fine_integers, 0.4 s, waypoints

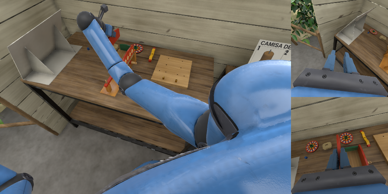R 805 -262 226, 50 -58 -64, -77 -64 -1, 11. L 623 353 274, 81 -14 -58, -17 -99 0, 28. Base. Head -32 55. Camera 91 -38 633, 48 -30 -82, -53 -85 0
80505,-26185,22559,23237,-10859,10895,1106,62292,35327,27367,27070,-2326,14050,2806,0,0,0,-5598,9613

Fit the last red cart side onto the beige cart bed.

79996,-24438,16493,23210,-10865,10876,6,62299,35341,27358,27067,-2324,14052,2806,0,2,0,-5596,9613
